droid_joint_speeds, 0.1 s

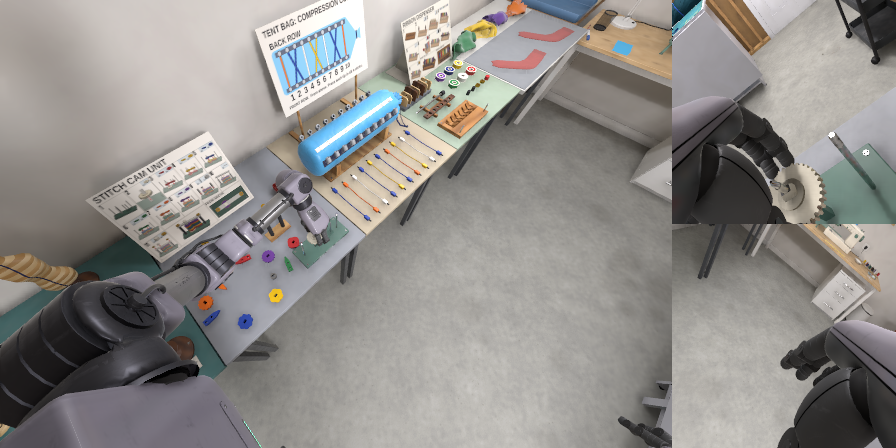R joints -8 59 125 41 -69 32, 455 -425 311, 0 0 -100, 100 0 0, 96, tips 15 -12 123, 26 105 124, 5 106 125, -16 106 122, -40 102 103. L joints 11 28 83 64 -96 -91, 419 366 99, 0 1 -100, 1 100 1, 48, tips 15 -14 125, 23 -78 125, 5 -77 125, -12 -43 56, -28 -40 51. Torso joints 785. Base. Head 45 62. Camera 205 45 899, 33 33 -88, 71 -71 0

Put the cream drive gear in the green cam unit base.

[0.00, 0.00, 0.00, 0.00, 0.00, 0.00, 0.00, 0.000, 0.000, 0.000, 0.000, 0.000, 0.000, 0.000, 0.000, 0.000, 0.000, 0.000, 0.000, 0.000, 0.000, 0.000, 0.05, -0.09, -0.22, -0.10, 0.08, -0.17, 0.65, 0.000, 0.000, 0.000, 0.000, 0.000, 0.000, 0.000, 0.000, 0.000, 0.000, 0.000, 0.000, 0.000, 0.000, 0.000, 0.000, 0.000, 0.000, 0.00, 0.00, 0.00]
